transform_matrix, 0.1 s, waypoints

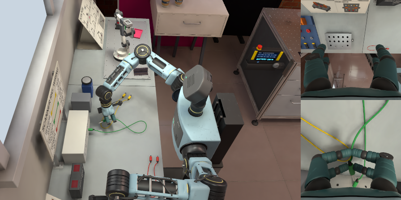R 458 -194 52, -12 12 -99, -34 93 15, 0, tips 19 -4 109, 19 7 109, -19 11 106, -19 -12 106. L 397 427 387, 0 0 -100, 0 -100 0, 112, tips 19 66 131, 19 -66 131, -19 -66 131, -19 66 131. Base. Camera 390 742 1358, -11 -64 -76, -99 6 9
right matrix: -0.932 -0.341 -0.123 0.458 -0.355 0.928 0.116 -0.194 0.074 0.152 -0.986 0.052; gripper: 0.000; thumb: 0.019 -0.004 0.109; index: 0.019 0.007 0.109; middle: -0.019 0.011 0.106; ring: -0.019 -0.012 0.106
left matrix: 1.000 0.001 -0.002 0.397 0.001 -1.000 -0.002 0.427 -0.002 0.002 -1.000 0.387; gripper: 0.112; thumb: 0.019 0.066 0.131; index: 0.019 -0.066 0.131; middle: -0.019 -0.066 0.131; ring: -0.019 0.066 0.131
base: 0.000 0.000 0.000

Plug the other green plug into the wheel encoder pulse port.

right matrix: -0.969 -0.214 -0.127 0.460 -0.233 0.959 0.162 -0.269 0.087 0.186 -0.979 0.051; thumb: 0.019 0.010 0.094; index: 0.019 -0.015 0.085; middle: -0.019 -0.007 0.089; ring: -0.019 0.008 0.089
left matrix: 1.000 0.001 -0.001 0.397 0.001 -1.000 0.000 0.427 -0.001 0.000 -1.000 0.387
